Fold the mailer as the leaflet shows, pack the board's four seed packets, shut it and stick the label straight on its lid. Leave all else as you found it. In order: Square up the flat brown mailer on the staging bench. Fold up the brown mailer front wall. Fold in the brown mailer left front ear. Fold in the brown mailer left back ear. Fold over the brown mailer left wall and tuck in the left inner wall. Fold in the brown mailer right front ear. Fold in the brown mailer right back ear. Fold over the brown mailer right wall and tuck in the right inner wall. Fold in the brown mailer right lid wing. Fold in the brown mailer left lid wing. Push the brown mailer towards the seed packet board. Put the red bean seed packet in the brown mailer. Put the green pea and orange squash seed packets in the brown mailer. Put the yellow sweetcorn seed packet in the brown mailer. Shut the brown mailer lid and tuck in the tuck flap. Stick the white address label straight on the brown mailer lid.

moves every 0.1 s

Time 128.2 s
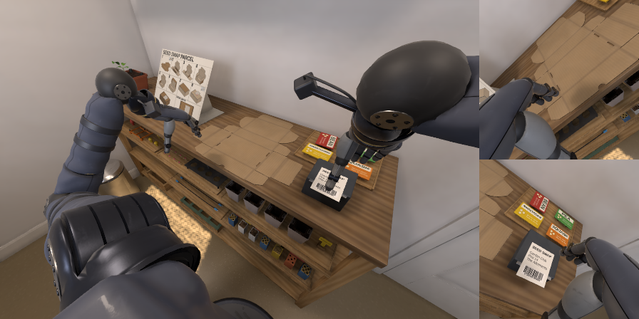C543 R558564310500600500568500573096t515488623i521606624m504606625r487607622l472604602e604517241 L460582359500600500432500427096t515512623i521394624m504394625r487393622l472396602e402592306 E543543

hold
R500498500 L500498500
R500494500e500494500 L500494500e500494500
R500488500e500487500 L500488500e500487499
R500482499e500482500 L500482499e500482499
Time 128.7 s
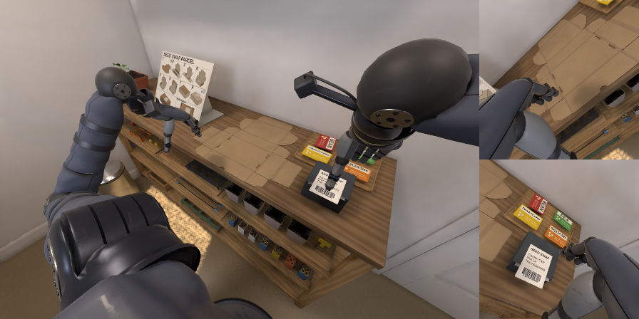C543 R558564310500600500568500573096t515488623i521606624m504606625r487607622l472604602e604518241 L460582359500600500432500427096t515512623i521394624m504394625r487393622l472396602e402593307 E543543

R500477499e500479500 L500477499e500479501
R500473499e499477499 L500473499e500475504
R500477500e500479499 L500477500e500478502
R500481500e500480500 L500480500e500481500
R500481500e500480500 L501480500e500480500
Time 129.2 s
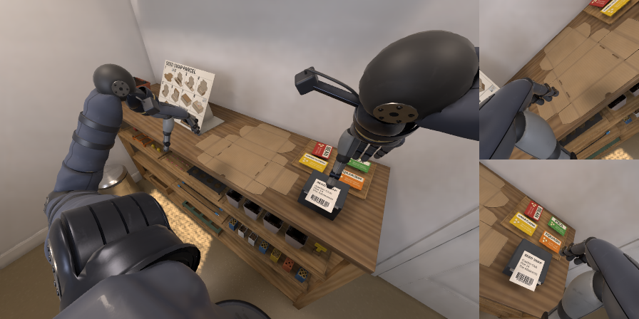C543 R558562310500600500568500573096t515488623i521606624m504606625r487607622l472604602e604517240 L460581359500600500432500427096t515512623i521394624m504394625r487393622l472396602e402592307 E543543

R500479500e500480500 L501480500e500480500
R501479499e500480500 L500479500e500480500
R501479499e500479500 L500479500e500480500
R500480500e500479500 L500479499e500479500
R500480500e500480500 L500480499e500480500
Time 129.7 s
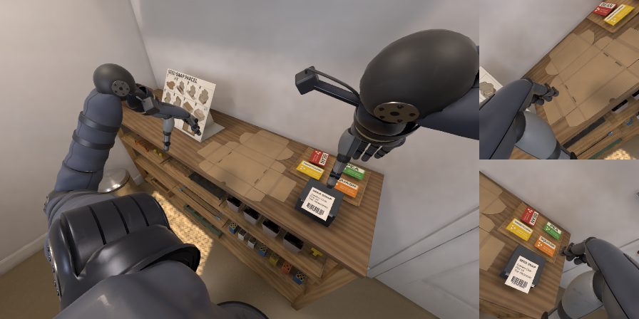C543 R558562310500600500568500573096t515488623i521606624m504606625r487607622l472604602e604517240 L460581359500600500432500427096t515512623i521394624m504394625r487393622l472396602e402592308 E543543

R500480500e500481500 L500481500e500481500
R500481500e500481500 L500481500e500481500
R500482500e500481500 L500481500e500481499
R500482499e500481500 L501481500e500481499
R500481499e501481500 L501481499e500481499
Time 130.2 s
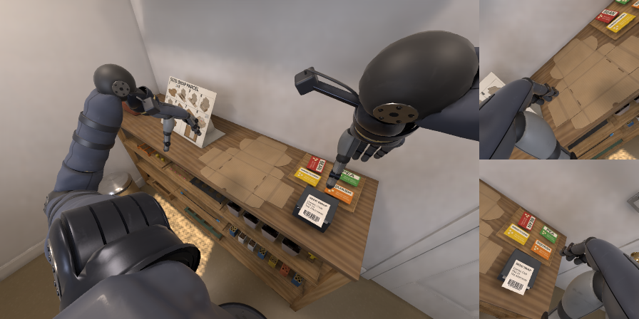C543 R558562309500600500568500573096t515488623i521606624m504606625r487607622l472604602e604517240 L460581359500600500432500427096t515512623i521394624m504394625r487393622l472396602e402592307 E543543

R501483500e501481501 L500483499e500482498
R501488500e501485501 L500488500e500486496
R500495499 L500495500
hold
hold
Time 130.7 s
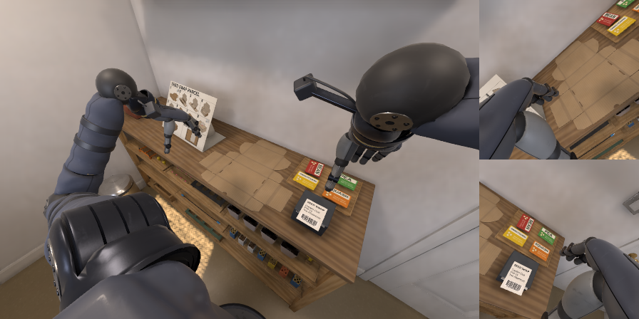C543 R558564309500600500568500573096t515488623i521606624m504606625r487607622l472604602e604517241 L460583359500600500432500427096t515512623i521394624m504394625r487393622l472396602e402592306 E543543

hold
hold
R500499500
Lt511493502i500495498m500498500
Lt543468499i502485493m500490498r500495498l499499499
Lt559437483i504470481m500476494r498486495l496494496
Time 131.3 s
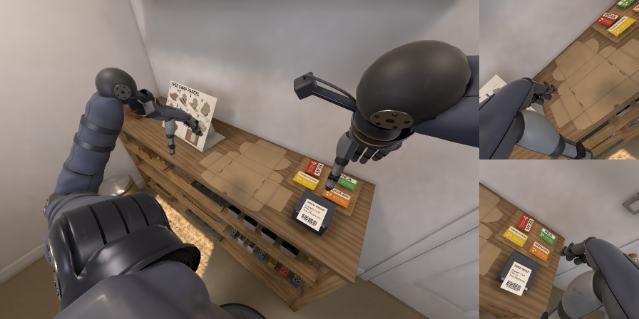C543 R558564310500600500568500573096t515488623i521606624m504606625r487607622l472604602e604517241 L460582359500600500432500427094t544495625i522384620m504387624r487390621l472396602e402592306 E543543

Lt545415463i505471479m500462483r496472485l492487490
Lt501414453i504477479m500466480r496470481l491485487
Lt483445467i502490489m501483488r497480484l492488488
Lm501492492r498490490
Lt490493497m500496496r499496495
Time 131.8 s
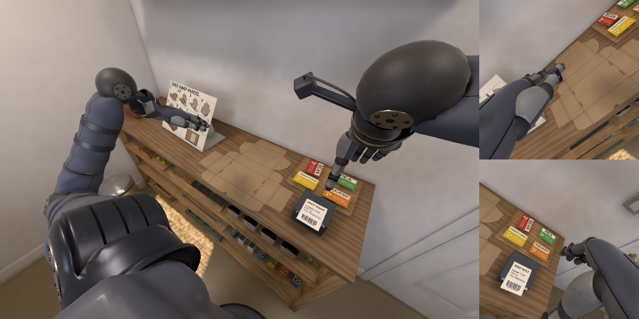C543 R558564310500600500568500573096t515488623i521606624m504606625r487607622l472604602e604517241 L460582359500600500432500427030t561400576i526360601m505349604r482357599l461382591e402592306 E543543

Lt493496499l499496496
Rt511507502i500505498m500502500
Rt543532499i502515493m500510498r500506498l499501499
Rt559563483i504530481m500524494r498514495l496506496 Lt499499499l499498497
Rt545585463i505529479m500538483r496528485l492513490 Ll499498497
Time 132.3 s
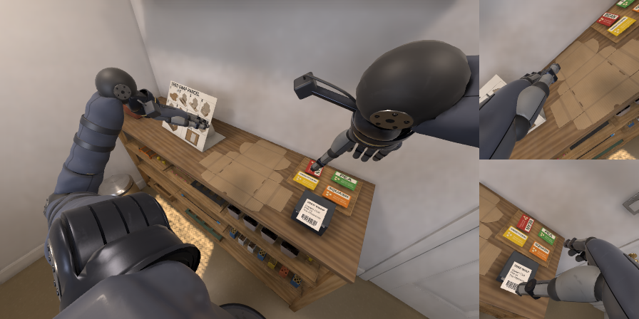C543 R558564310500600500568500573080t569531617i524628612m504624622r486617618l470606601e604517241 L460582359500600500432500427028t555396575i526360601m504347602r482355598l461379588e402592306 E543543

Rt501586453i504523479m500534480r496529480l491515487
Rt483555467i502510489m501517488r497520484l492512488
Rm501508492r499510491
Rt490507497i500503496m500504496r499505495
Rt493504499l499504496
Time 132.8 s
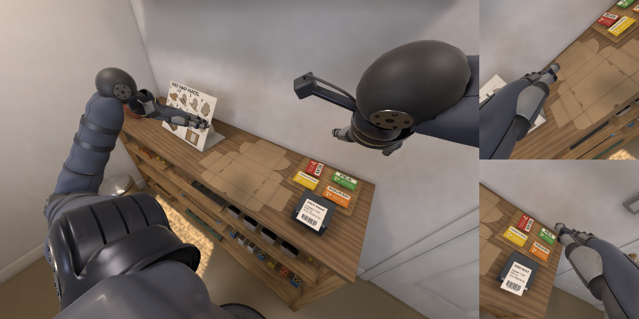C543 R558564310500600500568500573030t559601576i526640601m504653603r483644598l461618591e604517241 L460582359500600500432500427028t555396574i526360601m504347602r482355598l460379588e402592306 E543543

R500501500500500501500
R499503499500500503500t497501500l499503496
R496507499500501506500t499501499l499502497
R493511499500502510500l499502497
R490514499500502513500
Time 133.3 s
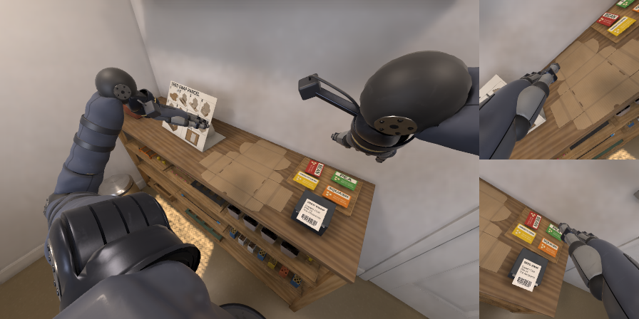C543 R555567309489599500569508572028t556604574i526641601m504653602r482645597l460620589e606520241 L460582359500600500432500427028t555396574i526360601m504347602r482355598l460379588e402592307 E543543

R488517499499503517500e511516499
R485520497499505521500
R482521496498507524500
R479521495497508527500e515531496
R477519494496509530500
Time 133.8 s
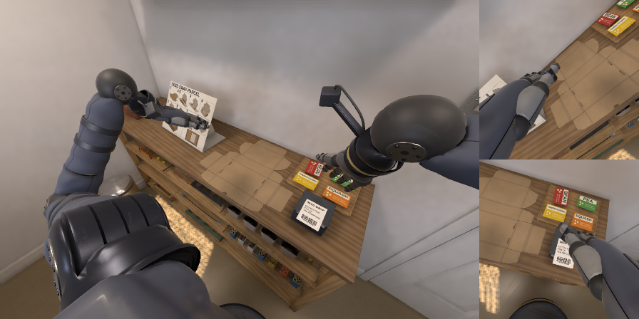C543 R543578308447585501566541563028t555604574i526641601m504653602r482645597l460620588e613533240 L460583359500600500432500427028t555396574i526360601m504347602r482355598l460379588e402592306 E543543

R476517492494512533500e516538491
R475515491492514536500
R476511490490516538500e514544486
R478508490488519540500
R481504491485520541500
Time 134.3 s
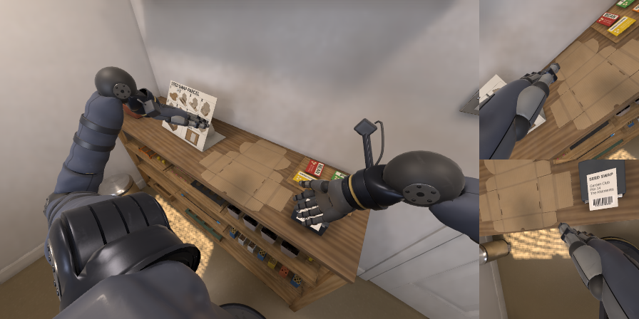C543 R528582303406531514534588534028t555604574i526641601m504653602r482645597l460620588e621556233 L460582359500600500432500427028t555396574i526360601m504347602r482355598l460379588e402592307 E543543

R486501492482521542500
R491499493479522544500e505547472
R497498494476522545500
R504499495473522545500
R511502496471523545500
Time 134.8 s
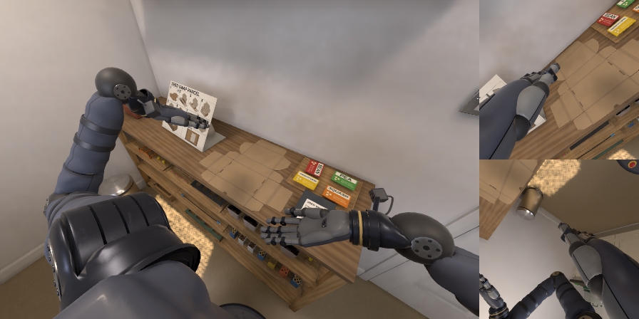C543 R527579302422469555458591492028t555604574i526641601m504653602r482645597l460620588e623582218 L460582359500600500432500427028t555396574i526360601m504347602r482355598l460379588e402592307 E543543

R517505497470523545500e493542458
R522510496469522545500
R525516495469521545500e487534455
R528521493469521545500
R529527490469520544500
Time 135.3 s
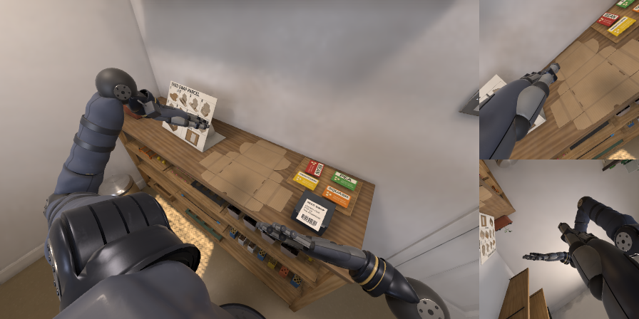C543 R542588301484475596402517488028t555604574i526641601m504653602r482645597l460620588e617601194 L460583359500600500432500427028t555396574i526360601m504347602r482355598l460379588e402592306 E543543

R529532487469520543500
R528536484470520542500
R526539480472520540500e481512456
R523541476474519538500e483506458
R520541473476519536500
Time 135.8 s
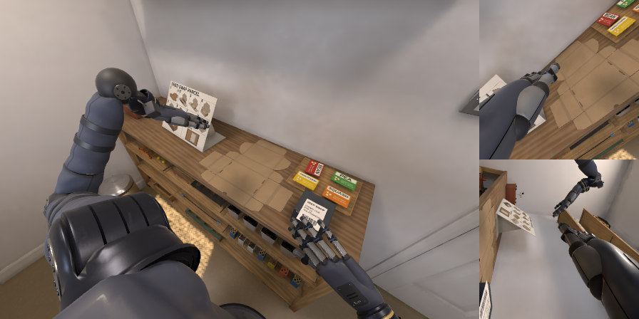C543 R558611290519532593421448534028t555604574i526641601m504653602r482645597l460620588e608607170 L460583359500600500432500427028t555396574i526360601m504347602r482355598l460379588e402592306 E543543

R516540471477520533500e486498465
R513539468478519530500
R510537467480518528500
R507533467482518525500e491492475
R505529468483517521500
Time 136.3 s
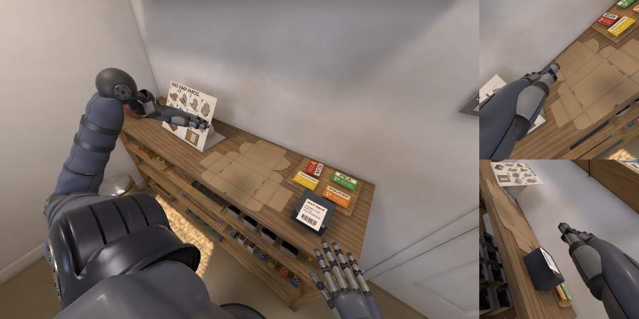C543 R564633271517574565474440575028t555604574i526641601m504653602r482645597l460620588e601604153 L460583359500600500432500427028t555396574i526360601m504347602r482355598l460379588e402592307 E543543

R504526470485515518500
R503523472487513516500
R501518475489512513500
R500514479491510510500
R500511483492508508500
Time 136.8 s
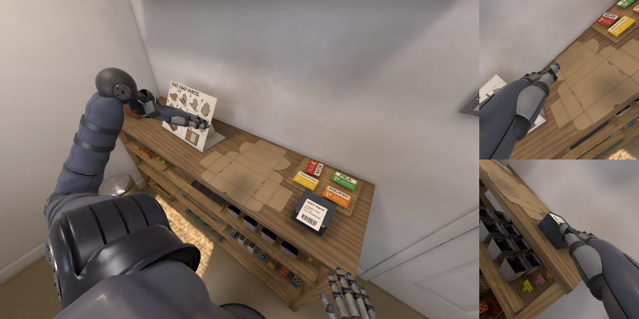C543 R564644257508589545507455589028t555604574i526641601m504653602r482645597l460620588e598600144 L460582359500600500432500427028t555396574i526360601m504347602r482355598l460379588e402592307 E543543

R500508487494505506500
R500504492497503503500
R500502497
hold
R500500500500500500500
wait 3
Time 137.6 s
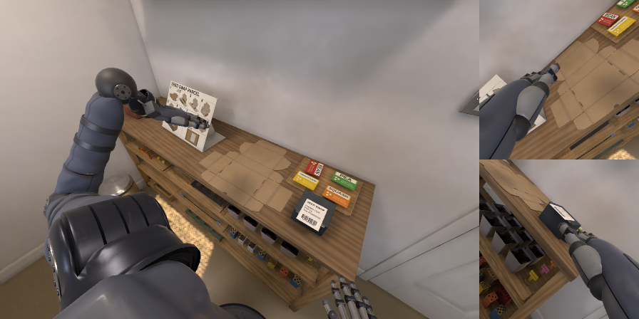C543 R564646254506591540513459590028t555604574i526641601m504653602r482645597l460620588e598599142 L460582359500600500432500427028t555396574i526360601m504347602r482355598l460379588e402592306 E543543

L502501500499500499500
L504503500
L506505500498500498500e504505502
L508506500496500497500
L511507500495501496500e507508504
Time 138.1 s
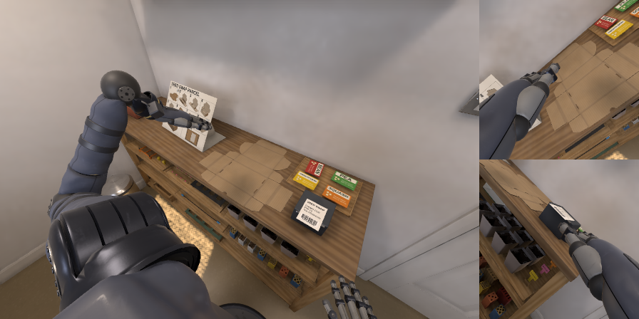C543 R564645254506591540513459590028t555604574i526641601m504653602r482645597l460620588e598598142 L462584359503600496432499427028t555396574i526360601m504347602r482355598l460379588e403593307 E543543

L514509500495501495500e510510505
L517510500494501495500e511511505
L520511500493501494500e512511506
L523512499492502494500e513512507
L526512498491503493500e515513509
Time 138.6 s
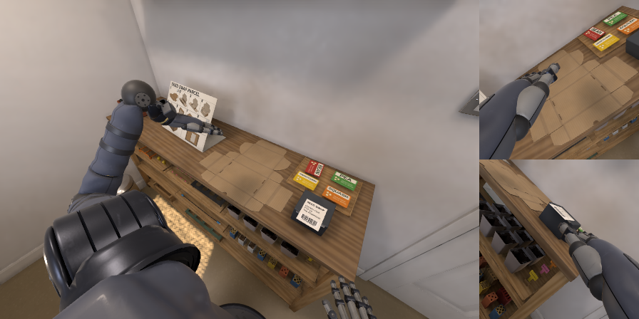C543 R564646254506591541513459590028t555604574i526641601m504653602r482645597l460620588e597599142 L473590358512598483429497429028t555396574i526360601m504347602r482355598l460379588e410599311 E543543

L530512497491503493500e518513510
L534511496491503493500e520513511
L537510494490504493500e522512512
L540509492489505494500e525511513
L543507491489506495500e527510515
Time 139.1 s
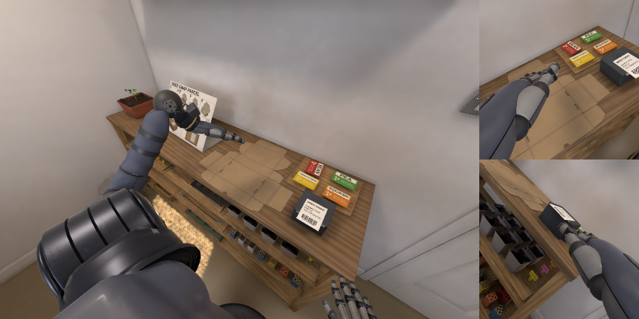C543 R564645254506591541513459590028t555604574i526641601m504653602r482645597l460620588e598598142 L492596354522591463424492436028t555396574i526360601m504347602r482355598l460379588e421605317 E543543

L545505489490507495500e529509516
L547503486490507496500
L549501483490508497500e532504517
L549499480491509498500
R500500500 L549498478492509499500
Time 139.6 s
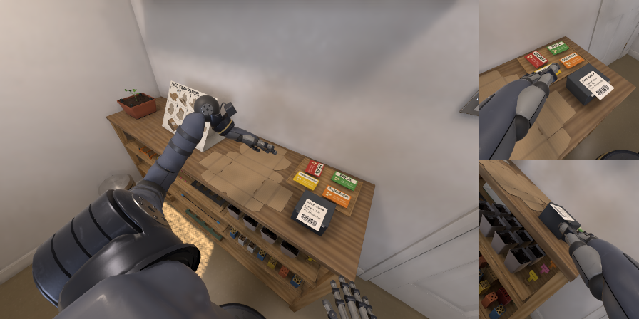C543 R564646254506591540513459590028t555604574i526641601m504653602r482645597l460620588e598599142 L518597345519580444414485451028t555396574i526360601m504347602r482355598l460379588e438607327 E543543

L549496476493509501500e535496518
L547495474494509502500e535492518
L544495472495509504500e535489518
L541495470496509505500e535486517
L538495469498508506500e534483516
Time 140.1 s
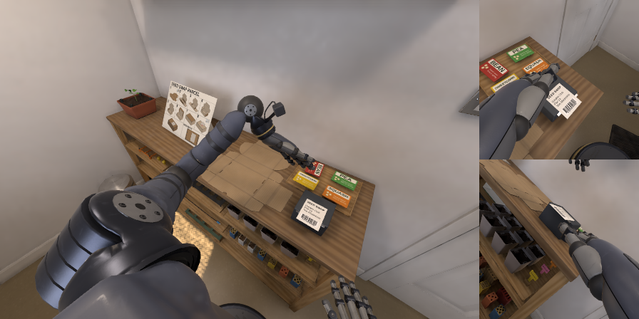C543 R564646254506591540513459590028t555604574i526641601m504653602r482645597l460620588e597599142 L542595330502574433408475469028t555396574i526360601m504347602r482355598l460379588e458602337 E543543

L535496470500508507500e533480515
L531498471501507508500e531477515
L527499473503506509500e529475513
L523501476504505510500e528473511
L519502478505504510500e526472510
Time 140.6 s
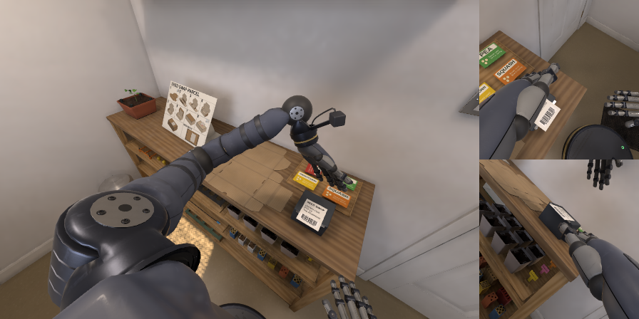C543 R564646254506591540513459590028t555604574i526641601m504653602r482645597l460620588e597599142 L557594315480575437411460480028t555396574i526360601m504347602r482355598l460379588e476589344 E543543

L516504481507502510500e523471508
L514505485508501510500e522470507
L511506489508501509500e519470505
L508506493508500509500e517471504
L506506496509499509500e515471503
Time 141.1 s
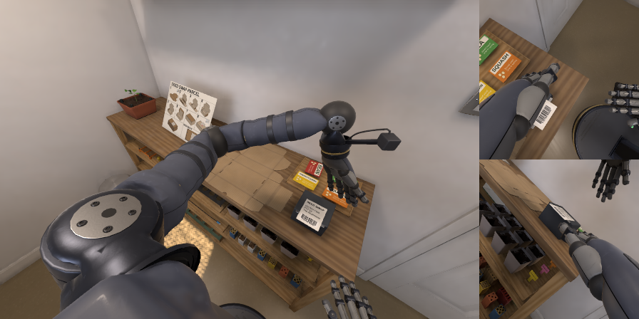C543 R564646254506591541513459590028t555604574i526641601m504653602r482645597l460620588e597599143 L564597308464578448419447476028t555396574i526360601m504347602r482355598l460379588e487573348 E543543

L504506499509498508500e514473501
L503505502509498507500e511474500
L502505504509497506500e509476500
L502505505509497505500e509479499
L501503506508497505500e506481499
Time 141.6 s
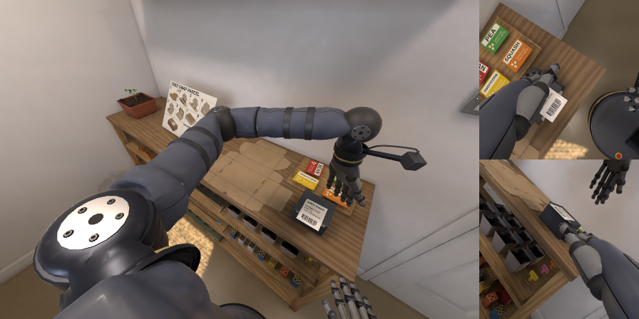C543 R564645254506591540513459590028t555604574i526641601m504653602r482645597l460620588e598599143 L565600309455580460428441463028t555396574i526360601m504347602r482355598l460379588e494559348 E543543

L500502506506498504500e506482499
L500502505505498503500
L500502505505498503500e503490499
Re502499502 L500501504504498502500
L500501502e502494499
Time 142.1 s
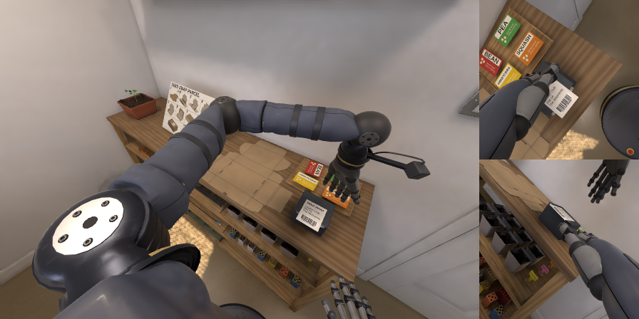C543 R564646254506591541513459590028t555604574i526641601m504653602r482645597l460620588e598599143 L565602313452581466434441454028t555396574i526360601m504347602r482355598l460379588e496554347 E543543

L500500501
L500498501501500500500
hold
hold
hold
B500500501
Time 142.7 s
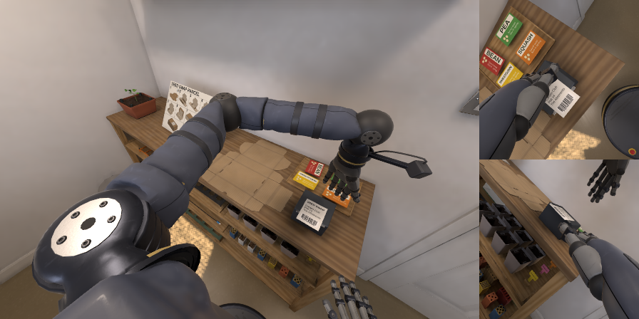C543 R564645254506591541513459590028t555604574i526641601m504653602r482645597l460620588e598598143 L565601313452581466434441453028t555396574i526360601m504347602r482355598l460379588e496551347 E543543

B500500506
B500500513
B500500520
B500500526
L499500501 B500500532
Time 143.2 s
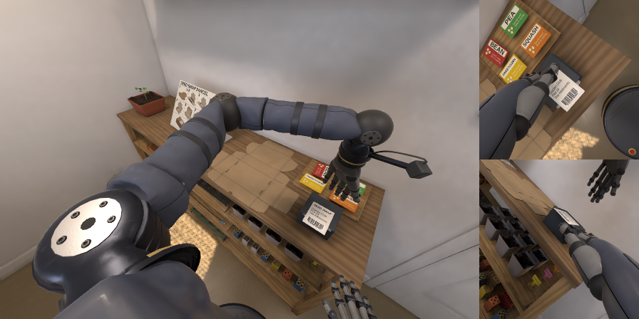C543 R564645254506591541513459590028t555604574i526641601m504653602r482645597l460620588e598598143 L565601313452581466434441453028t555396574i526360601m504347602r482355598l460379588e496552347 E543543

B500500538
R500500501 B500500544
B500500550
B500500555
B499500559
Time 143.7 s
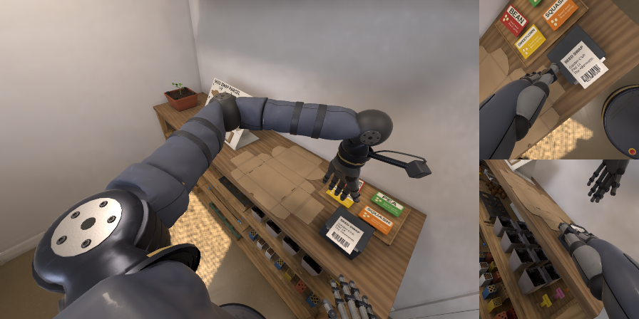C543 R564645254506591541513459590028t555604574i526641601m504653602r482645597l460620588e598599143 L565601313452581466434441453028t555396574i526360601m504347602r482355598l460379588e496552347 E543543

B499499562
B499499566
R499499499 L499499499 B500499572
B500499576
B501499579
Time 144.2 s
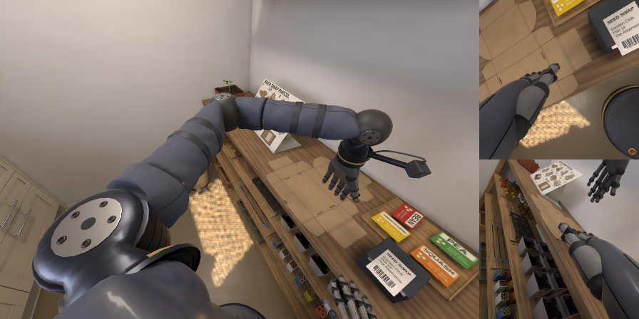C543 R564645254506591541513459590028t555604574i526641601m504653602r482645597l460620588e598599143 L565601313452581466434441453028t555396574i526360601m504347602r482355598l460379588e496552347 E543543

B501499581
L499500500 B501499583
B500499584
R499500500 B500499585
B500499586
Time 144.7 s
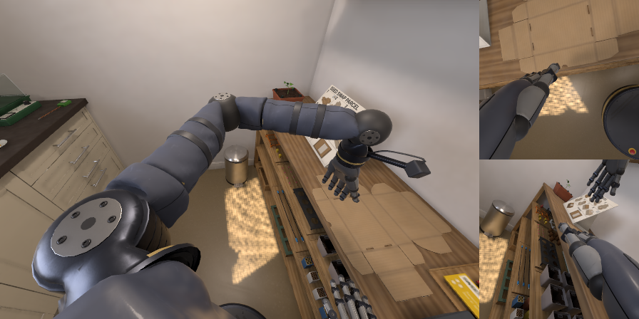C543 R563645253506591540513459590028t555604574i526641601m504653602r482645597l460620588e596599141 L564602312452581466434441454028t555396574i526360601m504347602r482355598l460379588e493552345 E543543

B500499586
B500499584
B500499582
B500499580
B501499577
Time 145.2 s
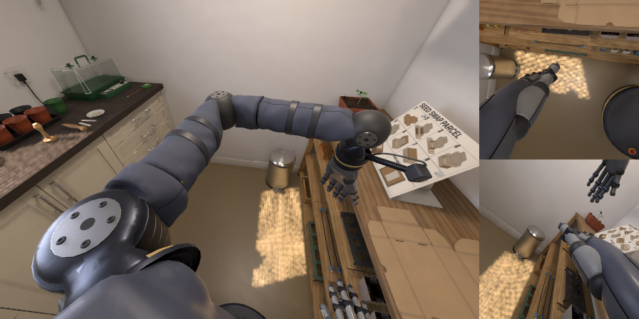C543 R560645250506591541513459590028t555604574i526641601m504653602r482645597l460620588e594599137 L561601309452581467433442453028t555396574i526360601m504347602r482355598l460379588e491551343 E543543

B501499574
B501499571
B501499568
B501499564
B501499560
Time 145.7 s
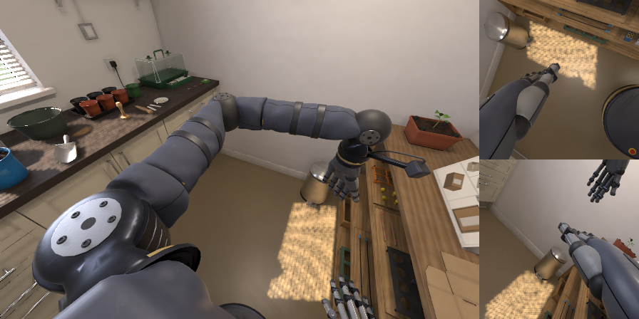C543 R564645254506591540513459590028t555604574i526641601m504653602r482645597l460620588e597599143 L564601313452581466434441453028t555396574i526360601m504347602r482355598l460379588e495552346 E543543

L499499498 B501499555
R496498496 B501499549
B500499543
B500499537
B501499531
